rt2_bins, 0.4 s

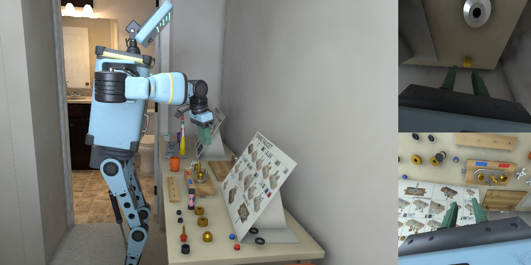R 344 -424 1046, 24 9 -97, -34 94 0, 33. L 528 582 882, 38 -7 -92, 17 99 -1, 34. Base. Camera 194 -1463 1317, 11 97 -22, 99 -11 4

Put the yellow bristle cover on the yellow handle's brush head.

0 128 128 128 128 128 128 178 147 130 114 129 127 129 176 128 128 128
